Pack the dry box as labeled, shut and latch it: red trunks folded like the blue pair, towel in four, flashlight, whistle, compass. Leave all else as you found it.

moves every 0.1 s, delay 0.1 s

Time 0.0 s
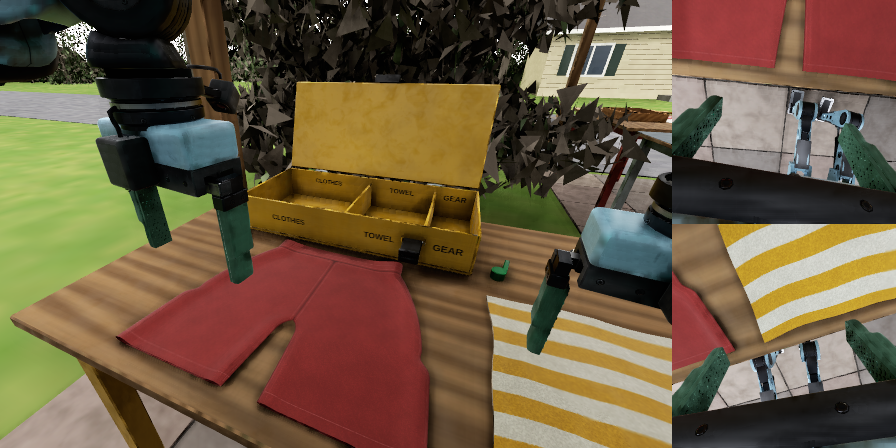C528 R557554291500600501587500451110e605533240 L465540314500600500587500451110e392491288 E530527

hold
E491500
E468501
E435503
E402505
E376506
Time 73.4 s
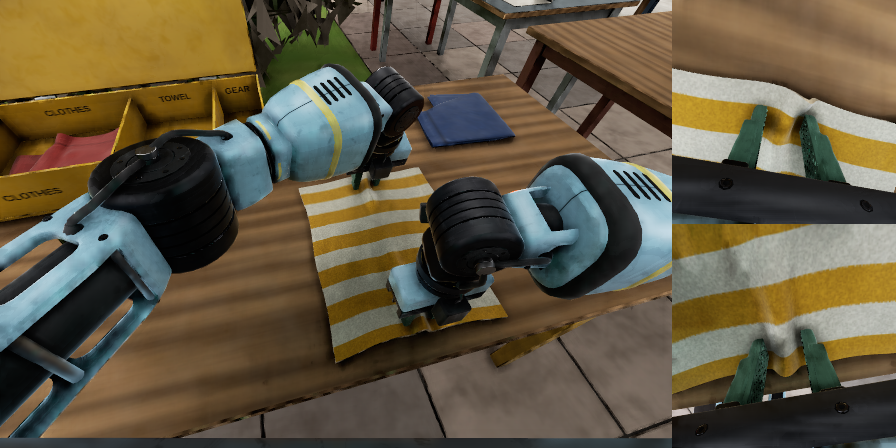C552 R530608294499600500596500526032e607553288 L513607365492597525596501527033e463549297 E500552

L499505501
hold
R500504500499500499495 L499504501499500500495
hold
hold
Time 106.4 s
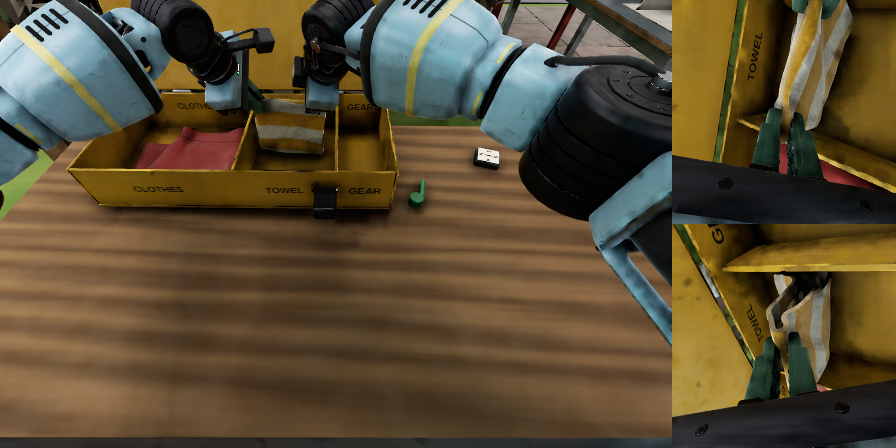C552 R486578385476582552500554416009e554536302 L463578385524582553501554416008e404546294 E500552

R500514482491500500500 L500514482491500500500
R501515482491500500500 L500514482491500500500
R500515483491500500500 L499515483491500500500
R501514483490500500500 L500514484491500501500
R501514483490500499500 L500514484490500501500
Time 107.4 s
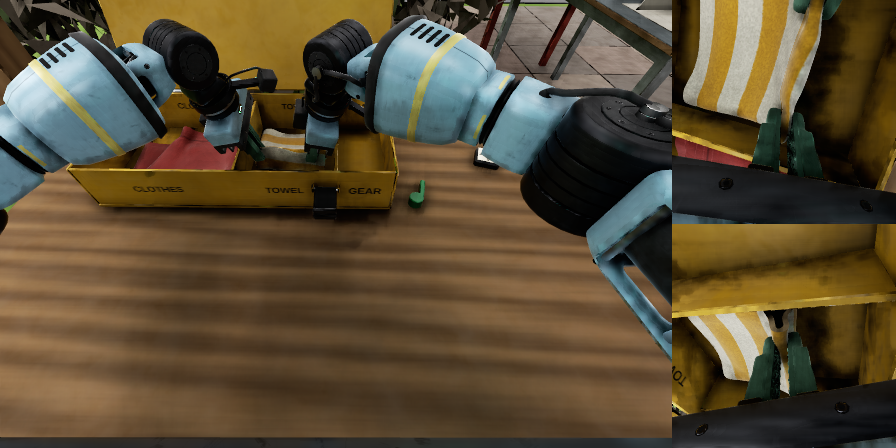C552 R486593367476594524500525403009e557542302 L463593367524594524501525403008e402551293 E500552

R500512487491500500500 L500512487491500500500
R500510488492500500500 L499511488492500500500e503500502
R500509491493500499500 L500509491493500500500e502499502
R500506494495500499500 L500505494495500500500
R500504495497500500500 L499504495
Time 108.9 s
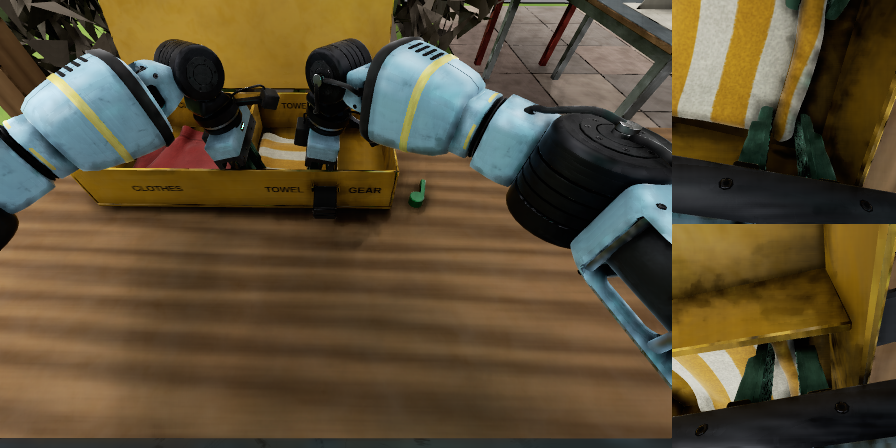C552 R486599359476597507500508400023e555546301 L463599359524597507501507400017e404552293 E500552

R500499500500500500509 L500500500500500500509
hold
hold
R500500501
R500499501 L500499500
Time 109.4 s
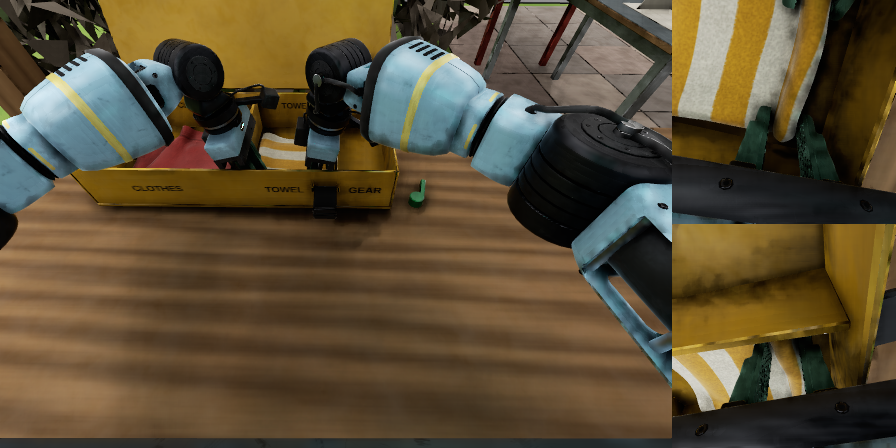C552 R486599359476597507500508400026e555546302 L463599359524597507501507400025e404552293 E500552

R500495500 L500495500
R500490499 L500489500501500500500
R501482499501500500500 L499481500
R502474499502500500500 L498474500502500501500
R503467500502500500500 L496465500503500501500
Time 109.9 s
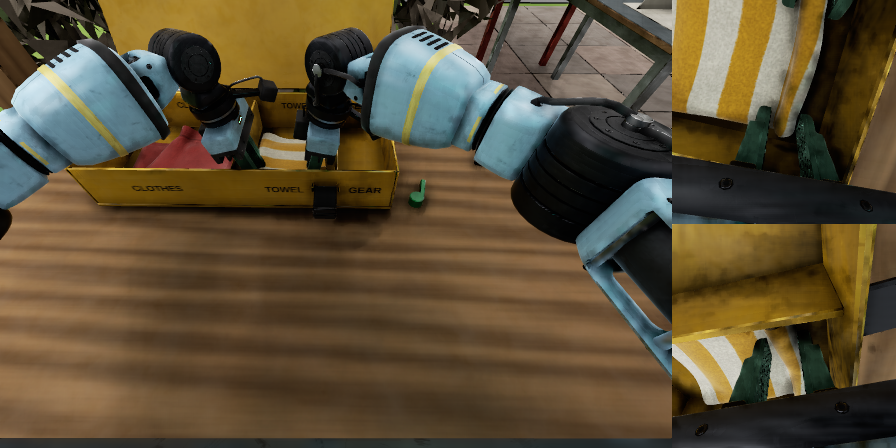C552 R487595359476597508500508400026e556543302 L463595359524597508501508400025e403550293 E500552

R504464499502500500500 L492459499503500501500
R504466498503500499500 L488458497502500503500
R504471498503500498500 L483461496502499505500e492477497
R505476497502500499500 L474468495502499506500e486479493
R506479495502500499500 L464477494502499506500e481485490
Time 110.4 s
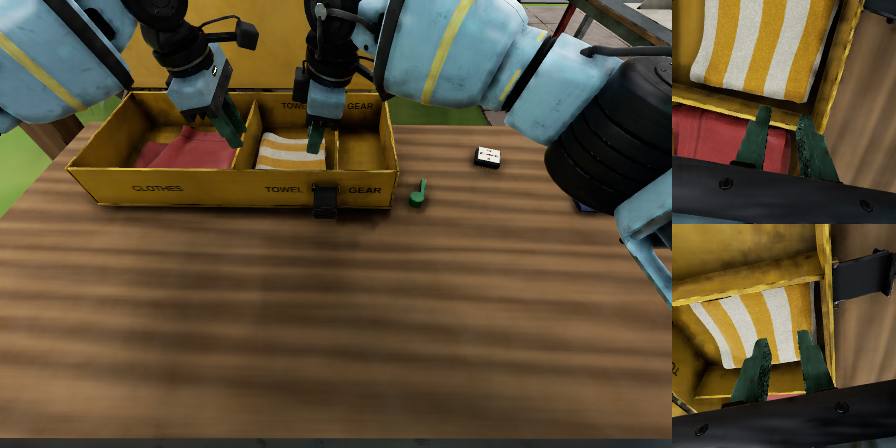C552 R489577359478597513500513401026e559534302 L457574358519597513501513401025e400540292 E500552

R506482495 L458485493502499507500
R506485496501500499500 L456491492501499507500
R506488496501500499500 L456494492501499506500
R506488495 L457494492501499506500
R505489495501500500500 L462494493501499506500
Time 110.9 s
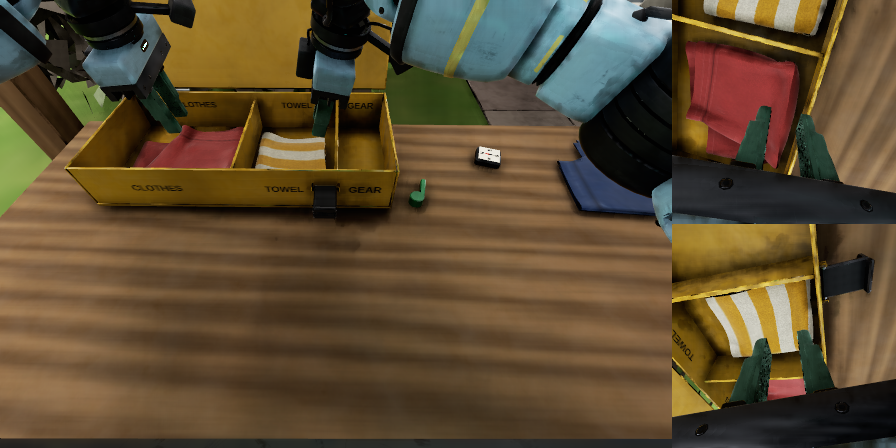C552 R491568356479597515500516401026e564529301 L438566354508598516501516401025e388535285 E500552

R504491497501500500500e506491499 L470495495501499505500
R503494498 L479497497
R502496499 L486498498500500502500
L493500499
hold
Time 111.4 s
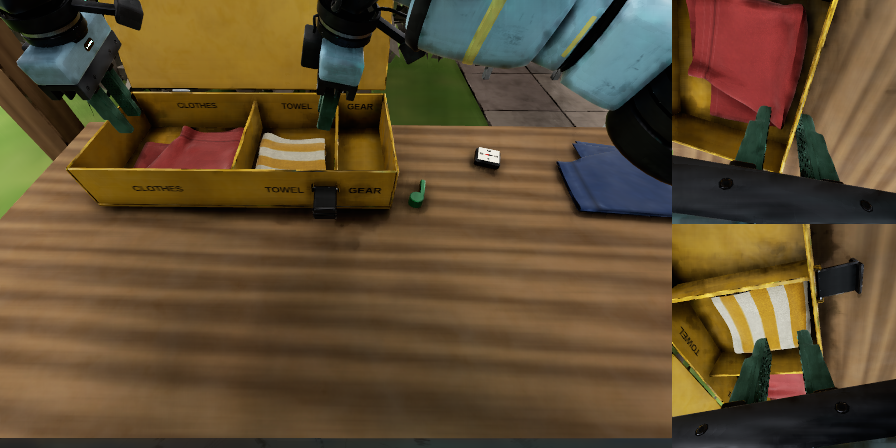C552 R494564355479596517500517402026e567526301 L421564351500598517501517402025e381534279 E500552

L500500500
R500500500
R501500499500500499504
R505500497500499499500
R510501495500497499500
R518501492500495498500
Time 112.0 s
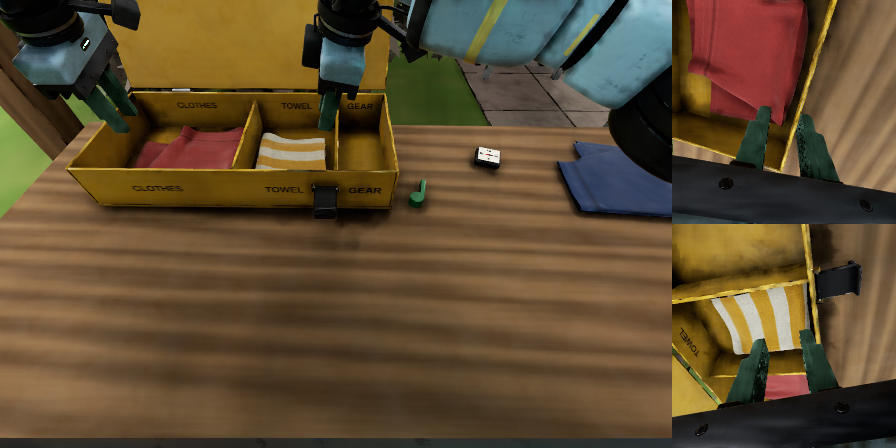C552 R495564354480597517501517402030e568526301 L420564351500598517501517402025e381534279 E500552

R525502489500493497506
R534502484499490496500
R540503480499488495505
R542503479499488495500
R542503480499488495505
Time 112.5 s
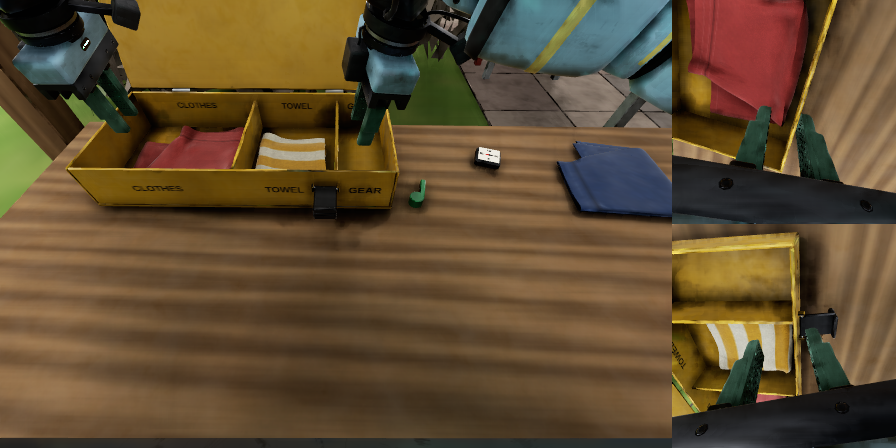C552 R508564348483597514515517403041e583527299 L420564351500598517501517402025e381534279 E500552

R542503480498488495500
R542502480498487494505
R543502480499487494500
R543502480499488495505
R543503480499488495500
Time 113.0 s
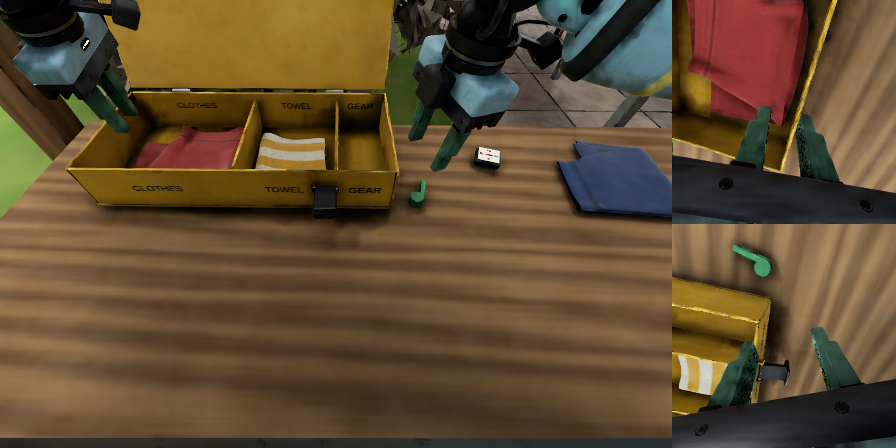C552 R533566336491599510541513410051e603528291 L420564351500598517501517402025e381534279 E500552

R543502480499488494505e530499479
R542502480499488495500e529499477
R542503480499487495503e529502475
R542505480498487495500e528504473
R542504480499487496503
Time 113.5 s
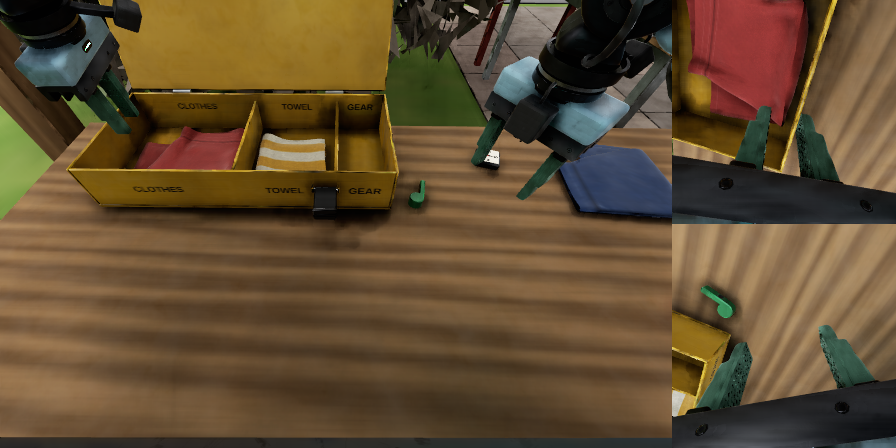C552 R556568326498600507562507422064e620530279 L420564351500598517501517402025e381534279 E500552

R541504479499487497500
R541506478499487497500
R540507477500487497500
R540507477500487497503
R539508477499487498500
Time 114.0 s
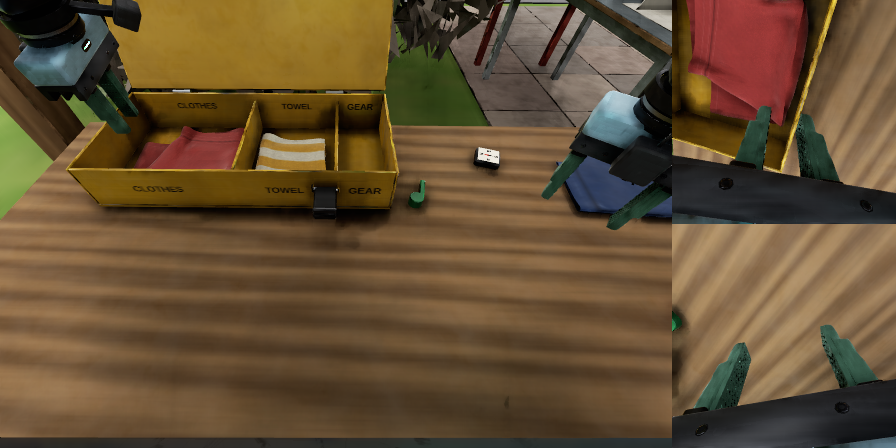C552 R579571314502600507579502439067e635533261 L420564351500598517501517402025e381534279 E500552

R538508477499487499500
R538508476500487499500
R538509476500486499500
R538510476500486500500
R538510476500486500500
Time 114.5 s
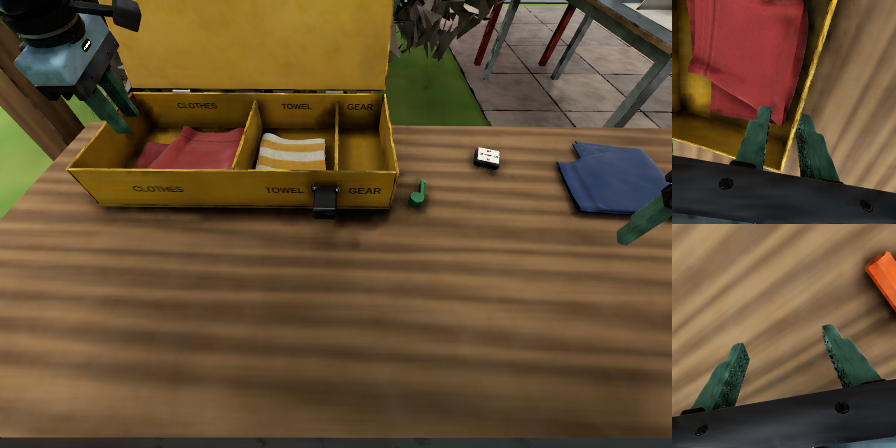C552 R600575301503600507592500461070e644537238 L420564351500598517501517402025e381534279 E500552

R538509476500486500500
R538509476500486500500
R538511476499486500500e499506460 Le500500499
R538513477499486499500
R536516478500487499500
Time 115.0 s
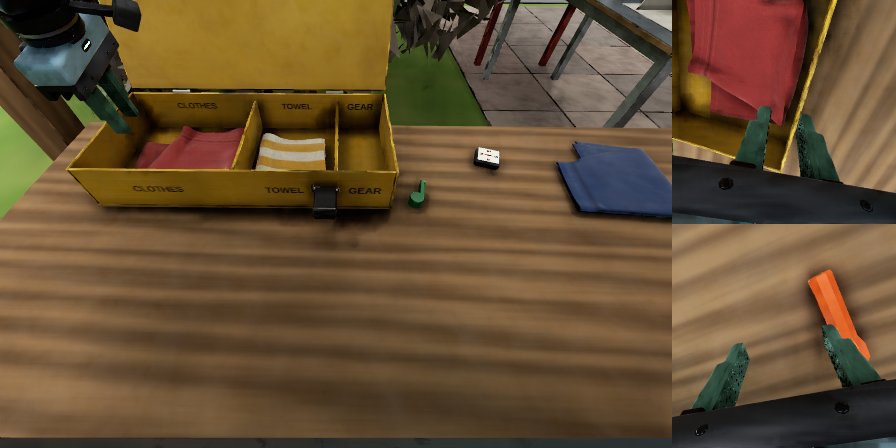C552 R621581288500600508599501487070e646539213 L420564351500598518501518402025e381534279 E500552

R533522479500488500500
R523531485500491500500
R512538493e498502489
R505536498500498499500
R502530500
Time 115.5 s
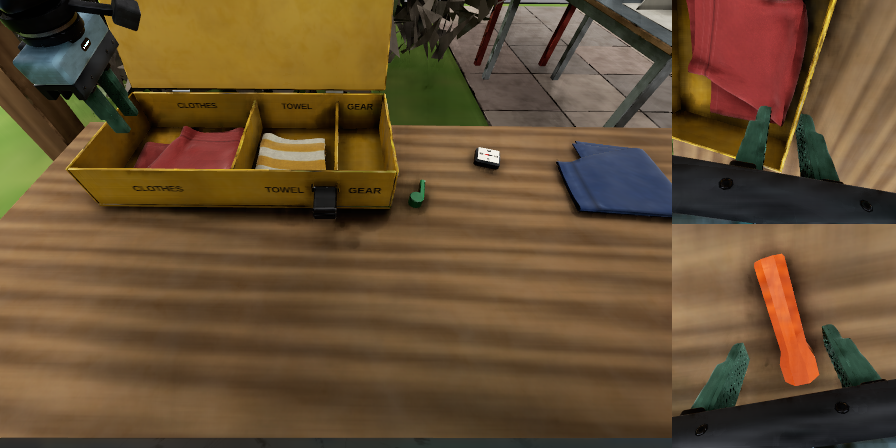C552 R635595280499600507600501505070e644540199 L420564351500598518501518402025e381534279 E500552

R500522500500500500500
R499514500
R500506500
R500502500
hold
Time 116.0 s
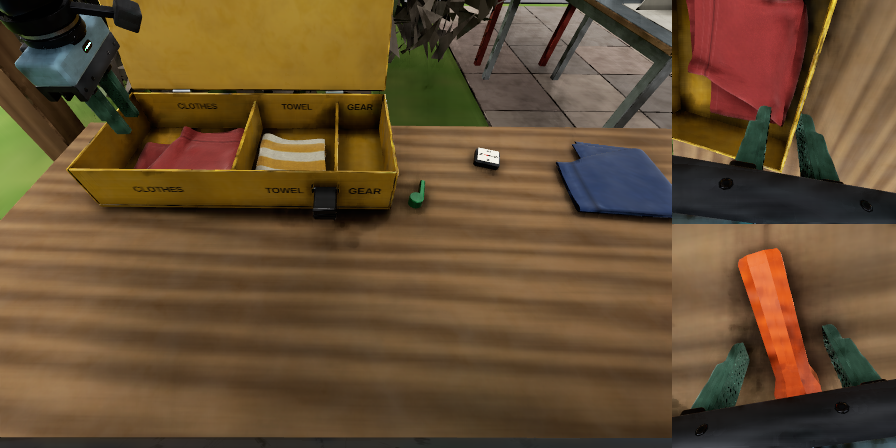C552 R636606280499600507600500506070e644540200 L420564351500598517501517402025e381534279 E500552

hold
R500500500500500500494
hold
R500500500500500500494
R500500500500500500494
hold
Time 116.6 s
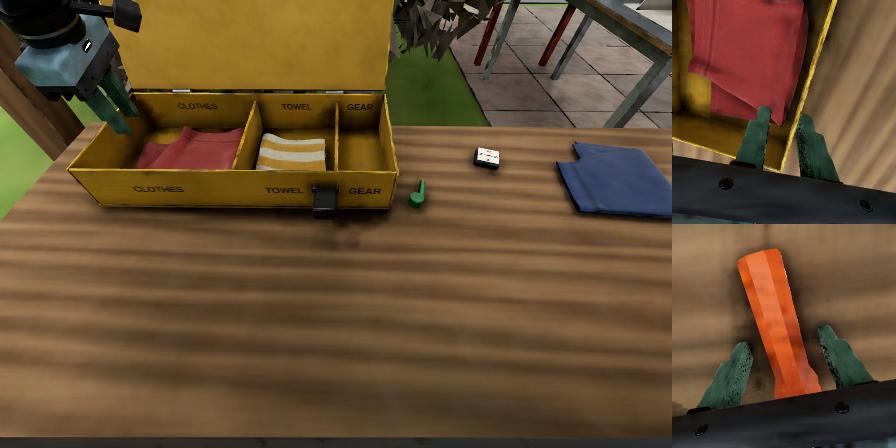C552 R636606280499600508600500506058e644540200 L420564351500598517501517402025e381534279 E500552

R500500500500500500494
hold
R500500500500500500494
hold
R500500500500500500494
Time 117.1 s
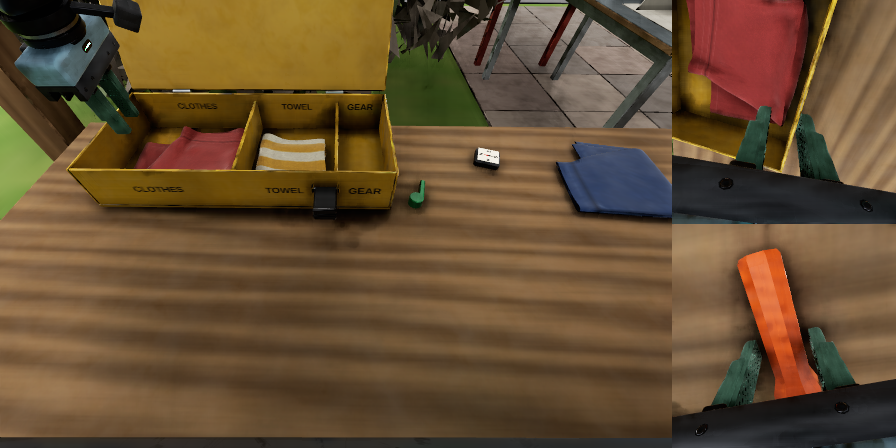C552 R636606280499600508600500506046e644540200 L420564351500598517501517402025e381534279 E500552

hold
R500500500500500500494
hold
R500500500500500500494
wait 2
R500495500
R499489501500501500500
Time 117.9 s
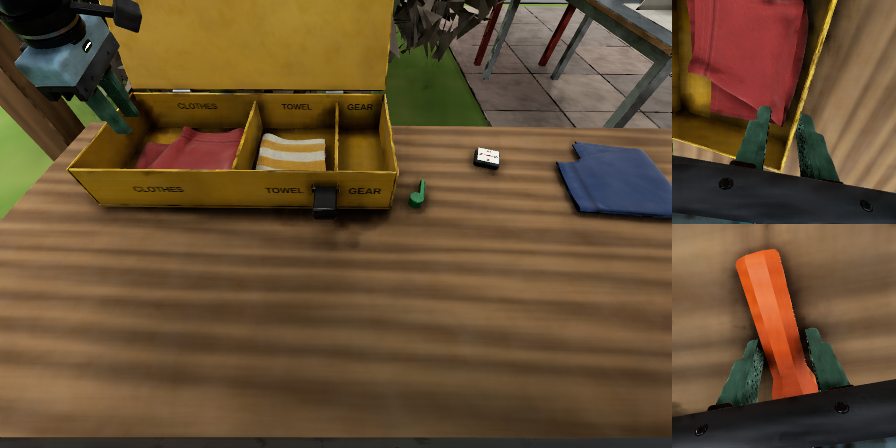C552 R636606279499600507600500506041e644540200 L420564351500598517501517402025e381534279 E500552

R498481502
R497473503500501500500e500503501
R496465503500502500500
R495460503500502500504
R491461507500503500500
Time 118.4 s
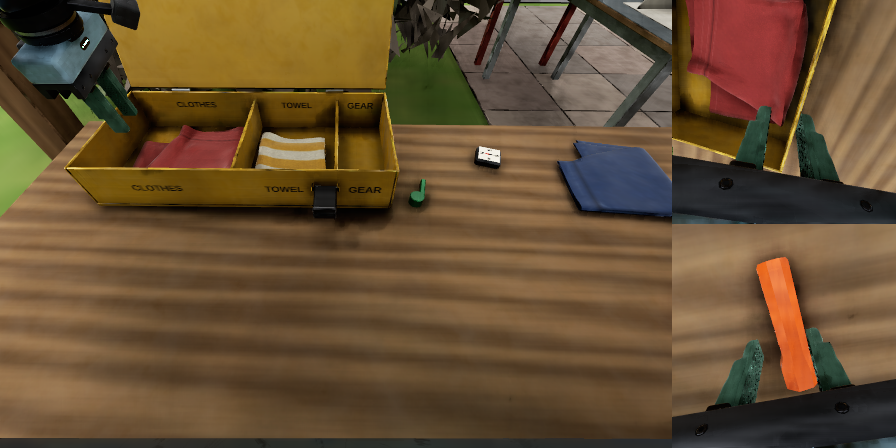C552 R634591280500600508600500503042e644539200 L420563351500598517501517402025e381534279 E500552

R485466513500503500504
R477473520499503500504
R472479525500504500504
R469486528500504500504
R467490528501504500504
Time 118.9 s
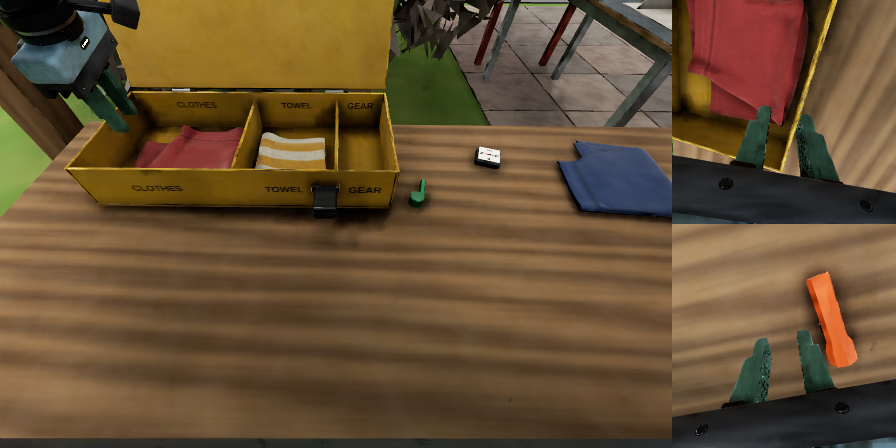C552 R623576290500600508600500496024e646538212 L420563351500598517501517402025e381534279 E500552

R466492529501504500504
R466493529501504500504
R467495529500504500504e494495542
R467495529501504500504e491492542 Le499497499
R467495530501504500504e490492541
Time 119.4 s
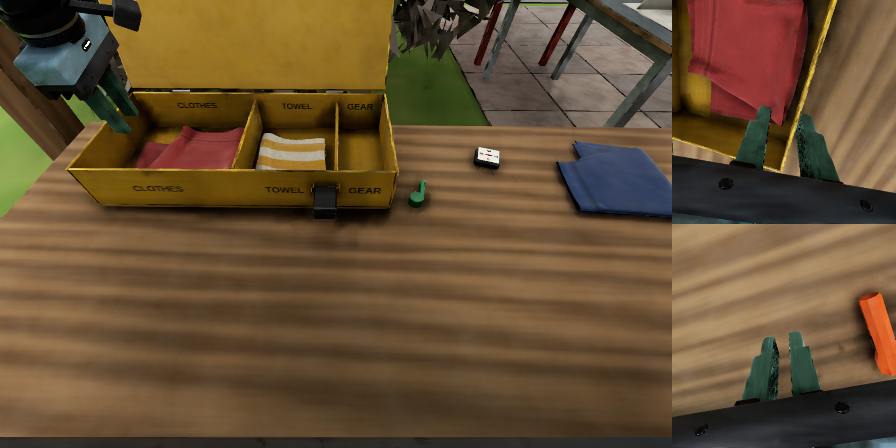C552 R605573306501600509599500489008e645538236 L420564352500598518501518402025e381534279 E500552

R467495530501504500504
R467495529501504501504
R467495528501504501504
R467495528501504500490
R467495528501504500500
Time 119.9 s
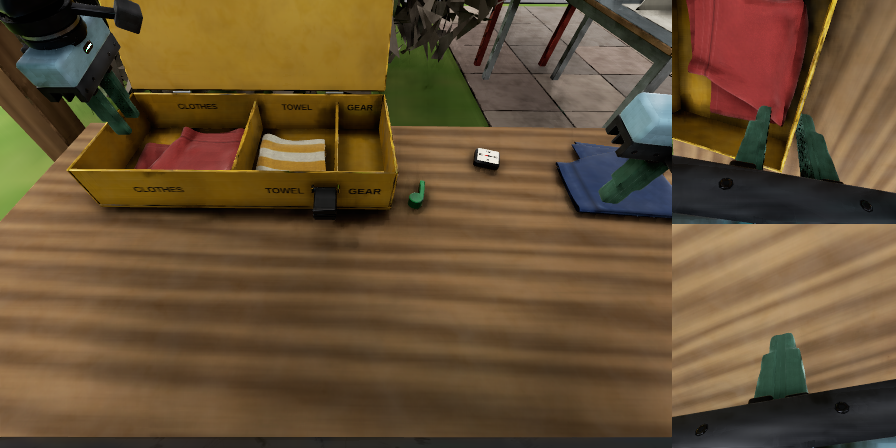C552 R586570321501600510598500481000e636534258 L420565352500598517501517402025e381534279 E500552

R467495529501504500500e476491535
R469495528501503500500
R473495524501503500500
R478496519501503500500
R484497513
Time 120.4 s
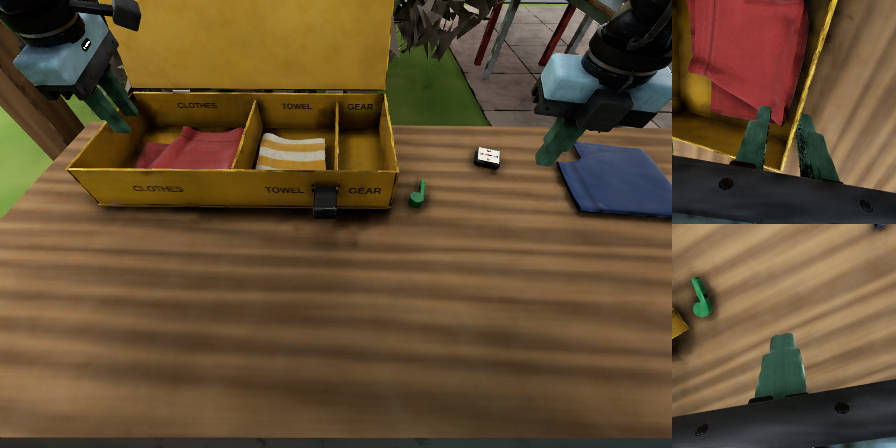C552 R570567335503599510597500474000e623530276 L420564351500598518501518402025e381534279 E500552

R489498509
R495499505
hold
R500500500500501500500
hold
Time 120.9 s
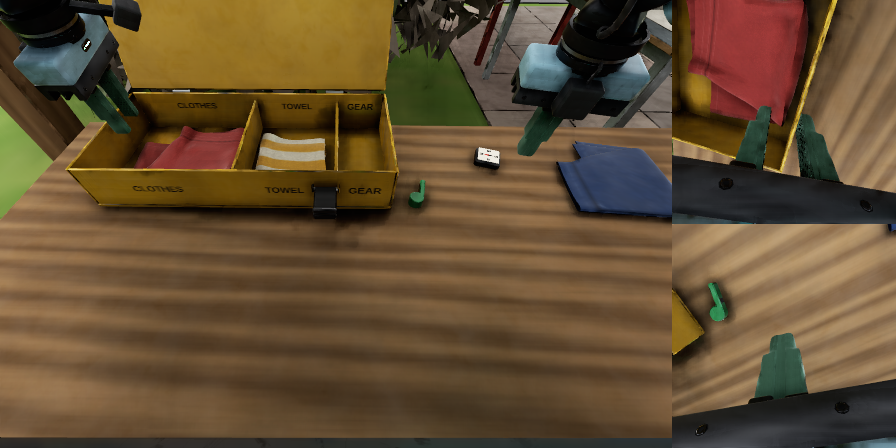C552 R566566339503599511596500473000e618530280 L420564351500598517501517402025e381534279 E500552

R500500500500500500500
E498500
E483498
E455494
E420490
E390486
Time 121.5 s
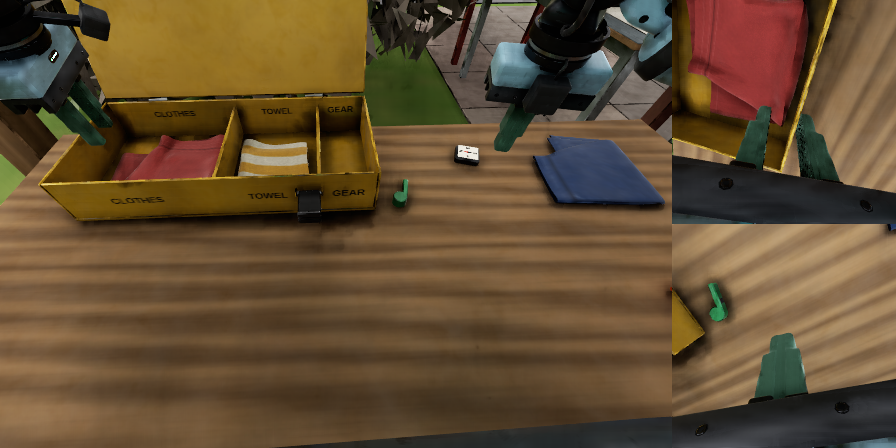C551 R555566345502599511599500483000e613530292 L408564342498598517511517402025e377534266 E494551

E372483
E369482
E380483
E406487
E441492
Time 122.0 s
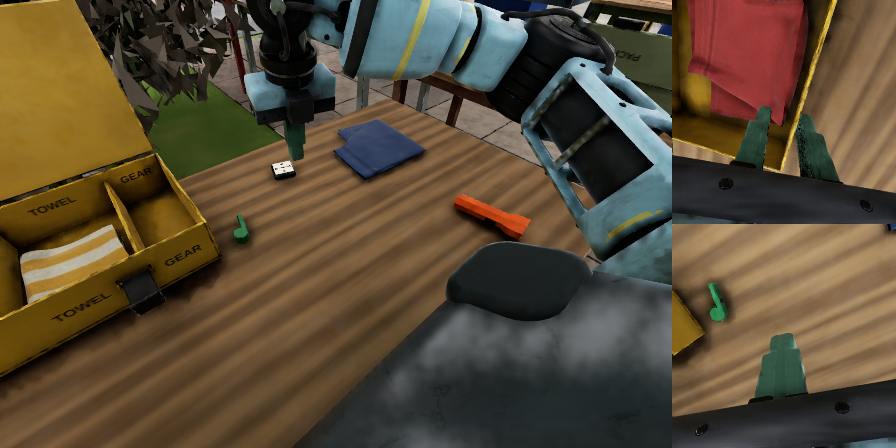C546 R475568354495599510588500547000e553532347 L361566263488598512568517429025e382536183 E457546

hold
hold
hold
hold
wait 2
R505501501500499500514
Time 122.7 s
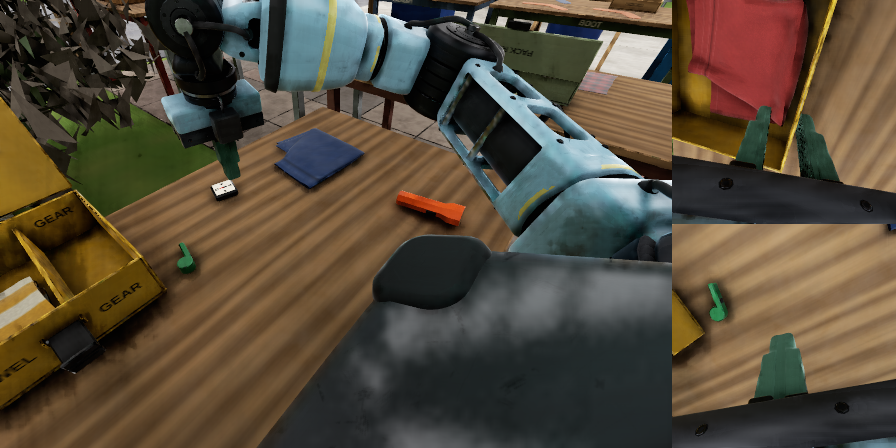C545 R457568348493599509581500559000e535532354 L358566242486598510578517440025e390536166 E448545

R511503503500499500508
R519504506500498500500
R527505508499497500509
R536507511499497499500
R542509513499496499516
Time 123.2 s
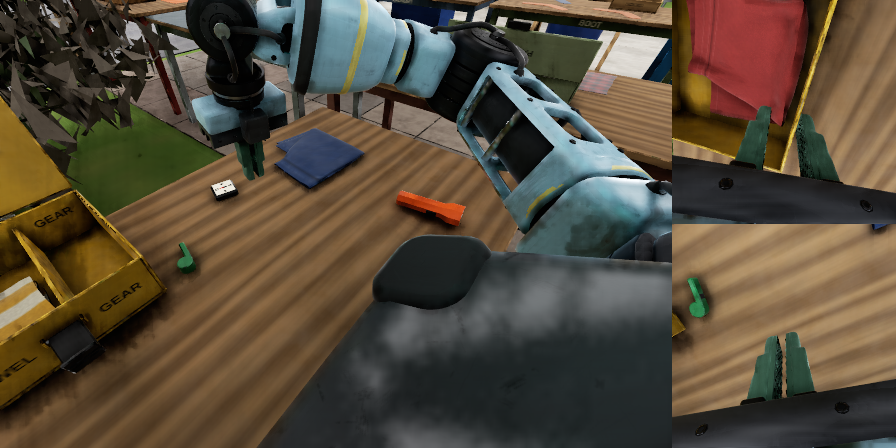C545 R467570351493599508578501562013e544533355 L358566242486598511578517440025e390536166 E448545

R545509513499496499500
R546509513500496499508
R545509513500496499500
R545509513499496499508
R545508513499496499500
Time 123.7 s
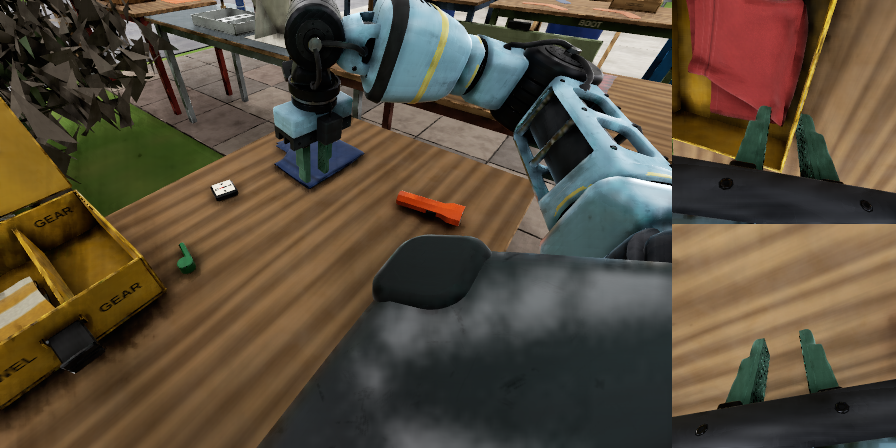C545 R491575359494600507573500568037e567538354 L358566242486598511578517440025e390536166 E448545

R546508513499496499508
R546509513499495499500
R546509513500495499508
R545510513500496499500
R545510513499496500507
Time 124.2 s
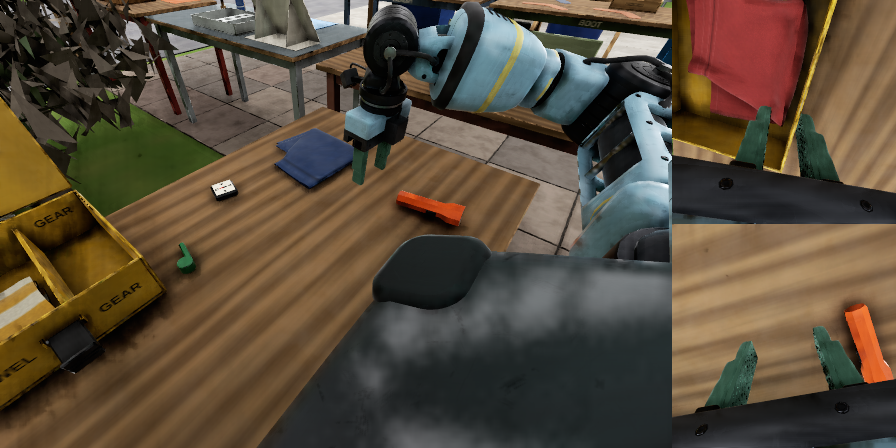C545 R516580366494600505567500574054e590540345 L358566242486598511578517440025e390536166 E448545

R546512513499496499500
R545514513500496499507e529504477 Le501500500
R543517513500496499500
R538520512499497500500
R526526508499498499500
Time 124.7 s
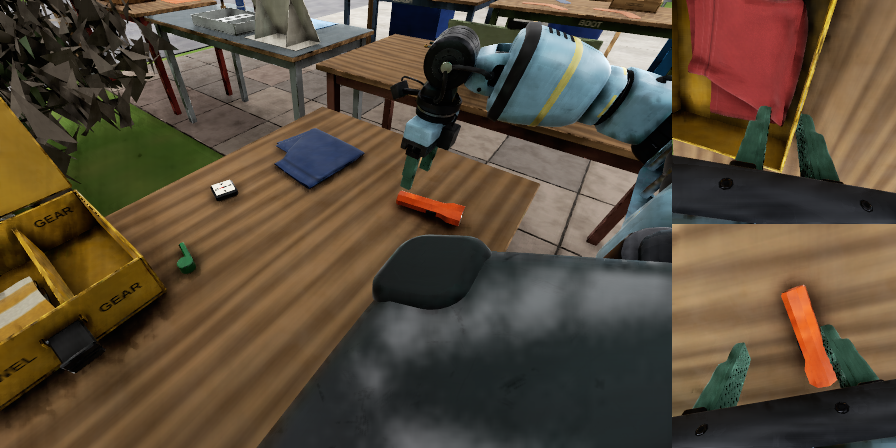C545 R538587373495600504562500579068e607541333 L358566242486598511578517440025e390536166 E448545

R513530504
R505531502e502489497
R502531501501500500505e498484501
R501529500e496486503
R500521501e495491504
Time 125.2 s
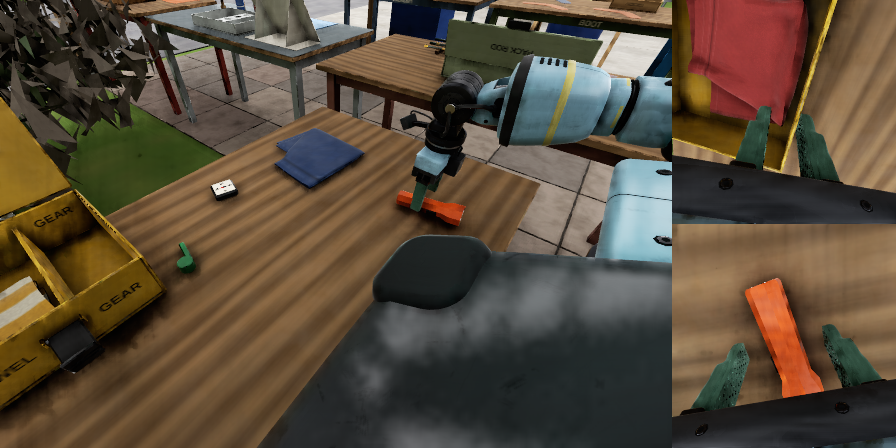C545 R546604375496600503560500580073e610537330 L358566242486598510578517440025e390536166 E448545

R499514501500500500497e497494503
R499507500
hold
hold
hold
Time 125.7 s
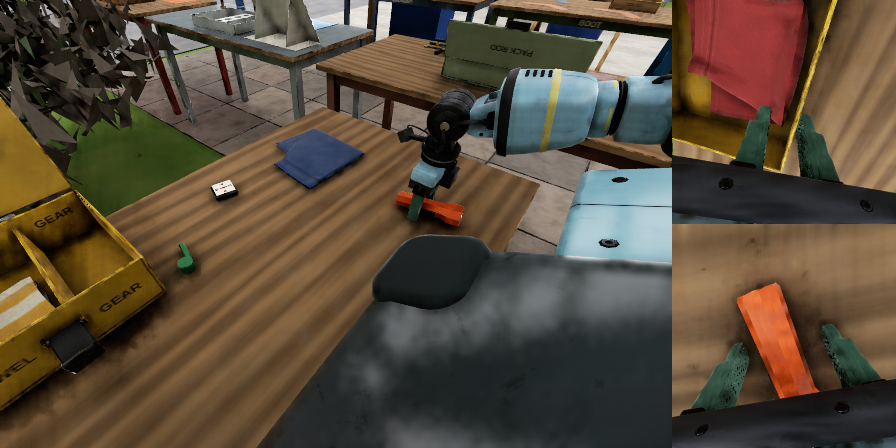C545 R546610375496600503560500580070e609535331 L357566242486598510578517440025e390536166 E448545

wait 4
R501500500
hold
R501500500
hold
hold
R500500500500500500486
hold
hold
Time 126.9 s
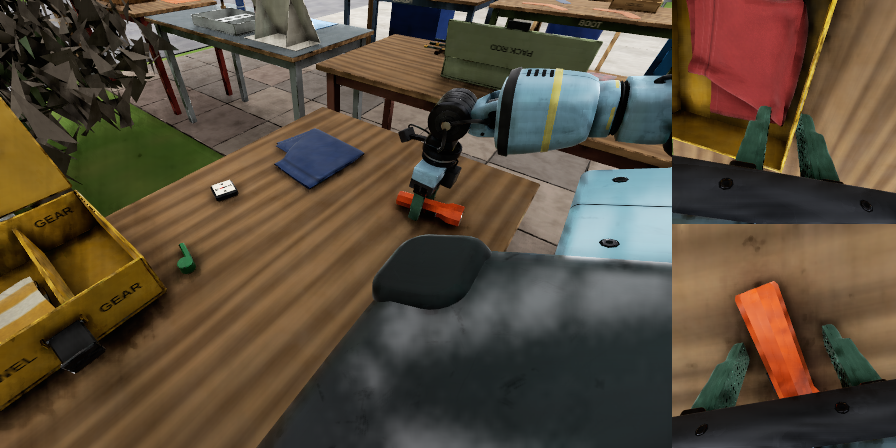C545 R546610376496600503560500580063e609535331 L357566242486598510578517440025e390536166 E448545

hold
R500500500500500500486
hold
R500500500500500500486
hold
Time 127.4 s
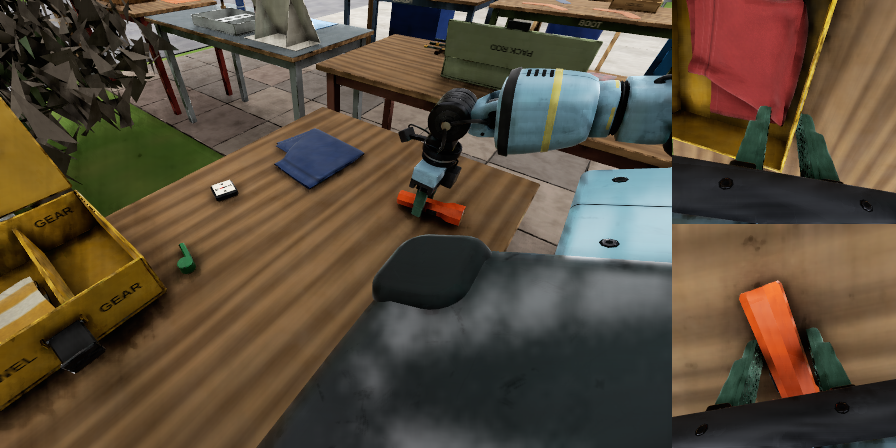C545 R546610376496600503560500580040e609535331 L357566242486598510578517440025e390536166 E448545

R500500500500500500490
R500500500500500500490
R500500500500500500490
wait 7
R500499500
R499497500
R499494500
R499492499e502504498
R499490499e502506498
R498488499e503506498
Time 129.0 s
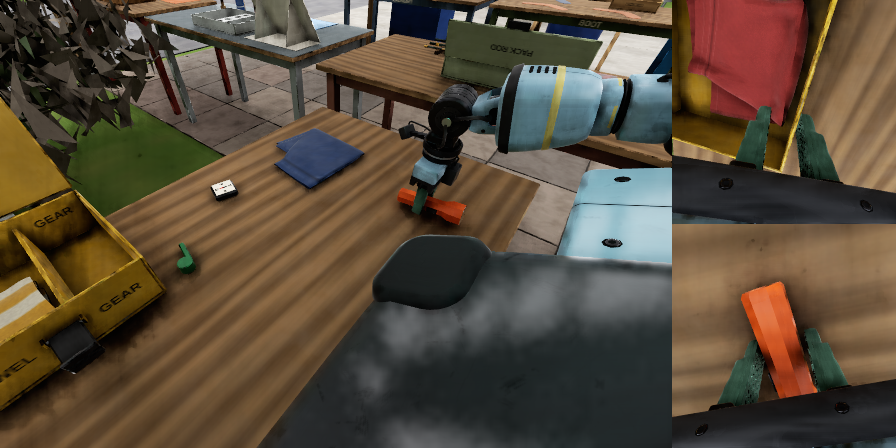C545 R546607375496600504560500580039e610535330 L358566241486598510578518440025e390536166 E448545

R498488500
R498489500
R499490499
R499491499
R499494500
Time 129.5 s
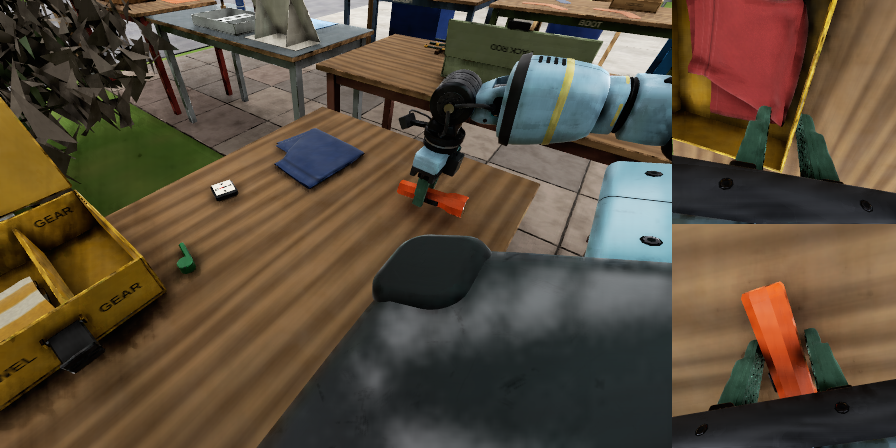C545 R545602375496600503560500580039e610536330 L358566242486598510578517440025e390536166 E448545

R499496500
hold
hold
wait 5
R497497498
R494495497
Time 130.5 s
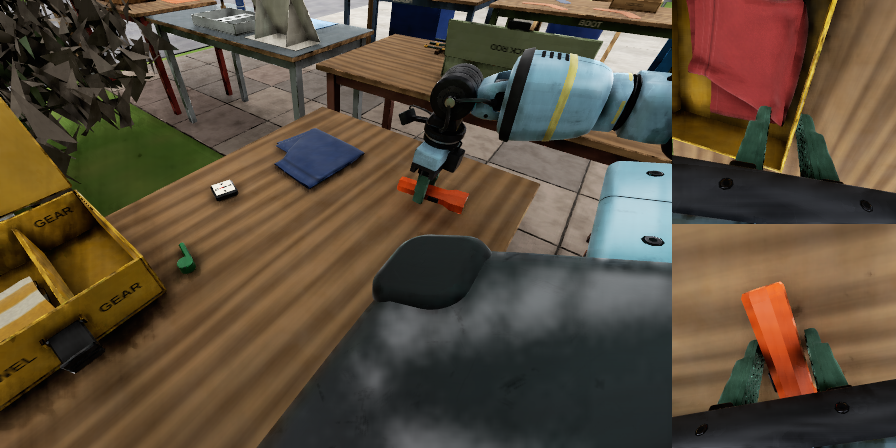C545 R545600375496600504560500580039e610536330 L358566242486598510578517440025e390536166 E448545

R489491495500501500500
R485488493500502500500
R480485491500503500500
R476483490499503500500
R474482489499503500500
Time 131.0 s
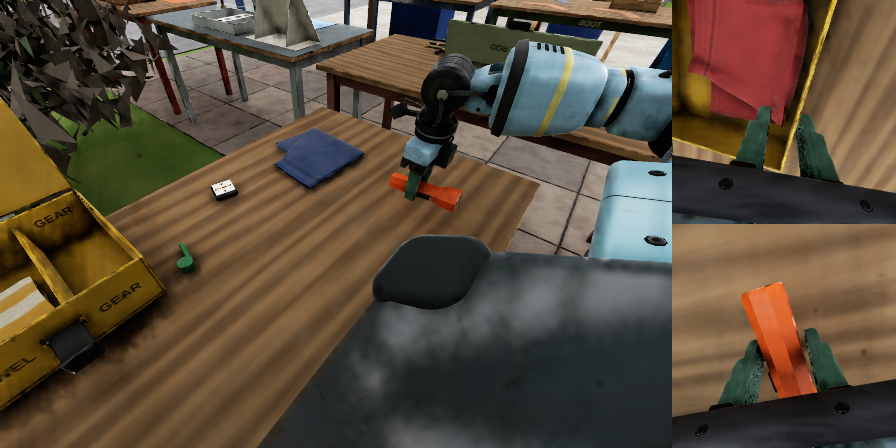C545 R538595372496600504563500578039e608537332 L358566242486598510578517440025e390536166 E448545

R473482489500504500500
R473483489500504500500
R472486489500503500500
R470488489500503500500
R469490490500504500500
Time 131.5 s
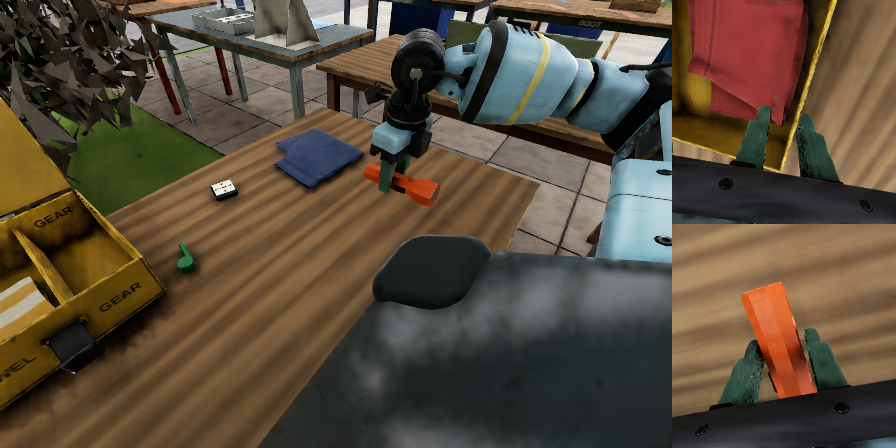C545 R523586366496600504568500574039e599539340 L358566242486598510578517440025e390536166 E448545

R469491491500504500500
R469492492500504501500
R469492491500504501500
R469493491500504500500e470502514
R469494491500503500500
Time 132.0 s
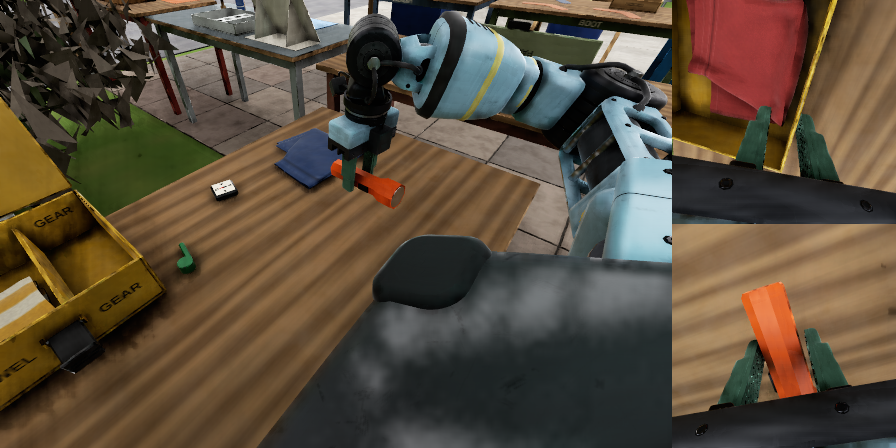C545 R507581360495600504573500568039e584543348 L358566242486598510578517440025e390536166 E448545

R468494491500503500500
R468494491500504500500
R468494492501504501500
R468495492501504501500
R468495492500504500500
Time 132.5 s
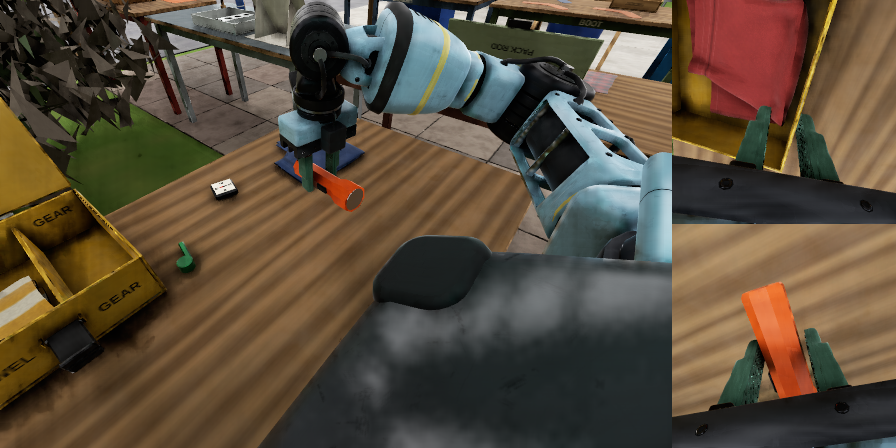C545 R490577355496600505578500563039e566543354 L358566241486598510578517440025e390535166 E448545

R468495491500503500500
R468495491500503500500
R468495491500504501500
R468495491500504501500e469492499
R473495492501503500500e474487498
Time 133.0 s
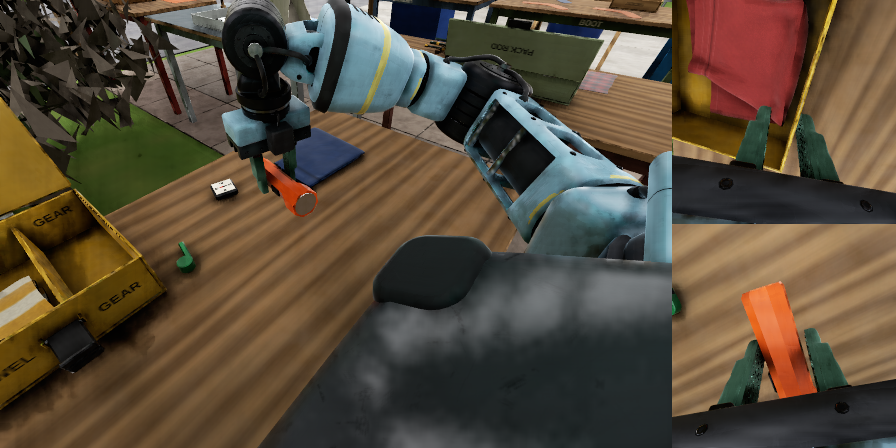C545 R472575351496600505582500557039e548543356 L358566241486598510578517440025e390536166 E448545

R478495494501502500500e479490498
R485498496500502500500e485496498
R490498497
hold
hold
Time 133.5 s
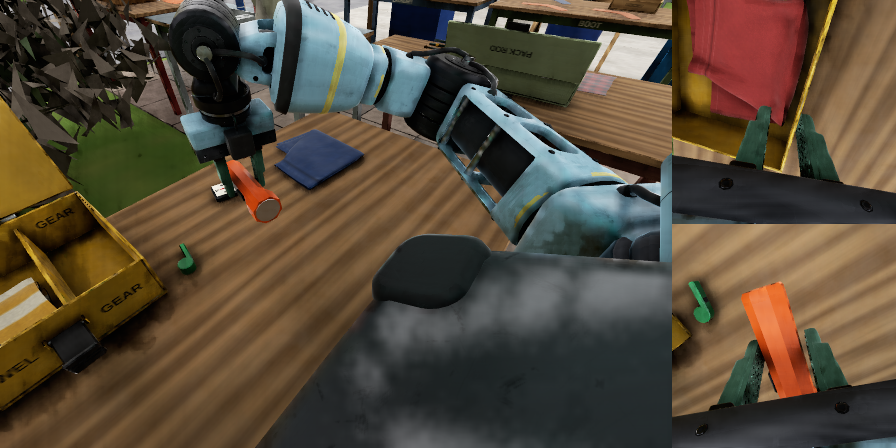C545 R461575348496600506584500554039e537540355 L357567242486598510578517440025e390536166 E448545

hold
R500499500
B500500501
B502500510
B507500526
B512501544
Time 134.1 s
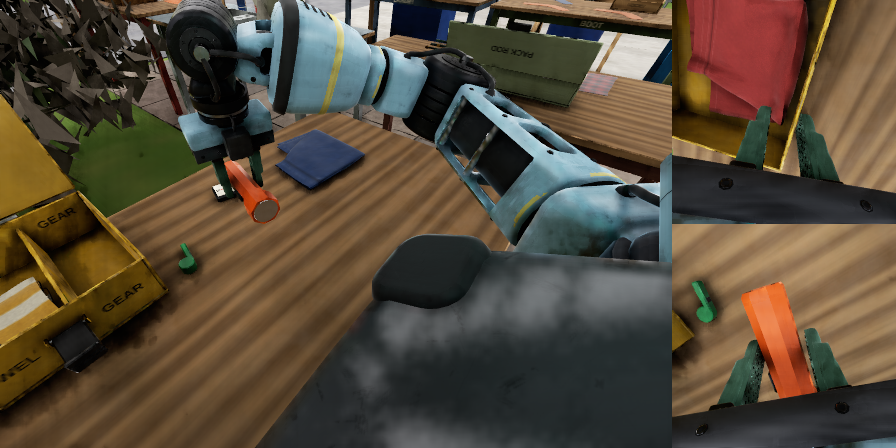C545 R461575348496600506584500554039e536541355 L357567242486598510578518440025e390536166 E448545

B515501556
B517502561
B516502559
B513501550
B509500535
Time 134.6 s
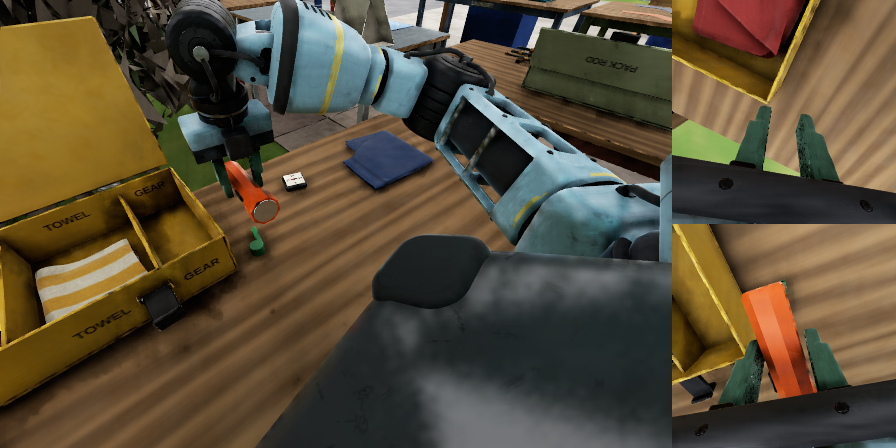C545 R461575348496600506584500554039e537541355 L357567242486598510578518440025e390536166 E448545

B505500516
hold
hold
hold
hold
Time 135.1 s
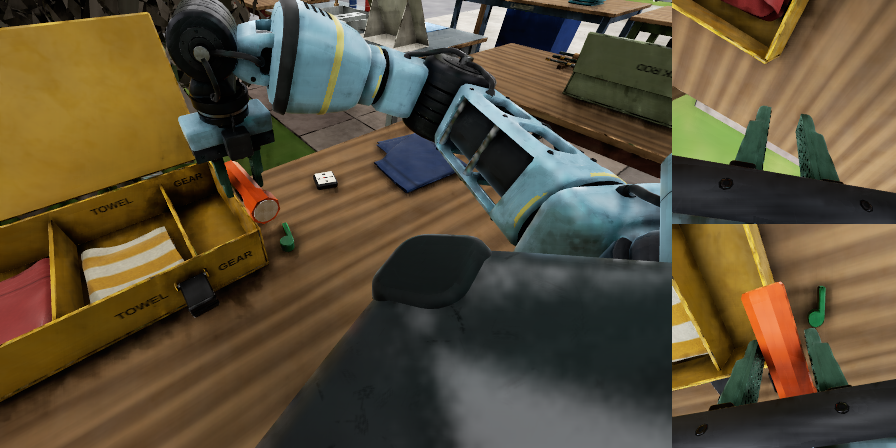C545 R461575348496600506584500554039e537541355 L357567242486598511578517440025e390536166 E448545

hold
E505500
E526498
E558495
E591493
